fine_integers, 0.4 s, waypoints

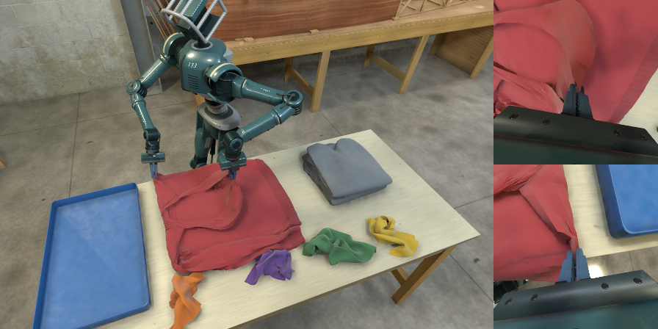R 449 126 836, 32 43 -85, 94 -26 22, 4. L 200 471 965, 5 0 -100, -95 29 -5, 3. Base. Camera 698 1240 1938, -43 -57 -70, -80 60 0
44899,12626,83602,-22494,-18216,-8104,435,19985,47143,96464,-18448,24983,-494,272,0,0,0

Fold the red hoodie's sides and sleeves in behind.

44965,12709,83562,-22368,-17803,-7858,0,23259,45936,99841,-18254,24924,-774,0,2,2,1
